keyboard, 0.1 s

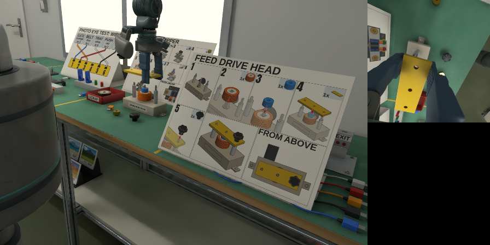R -121 227 969, 0 100 0, -61 0 -79, 52. Base. Camera 364, 2 37 93, 100 -6 0

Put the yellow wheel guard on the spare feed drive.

> d4 f6 w3 q1 x9
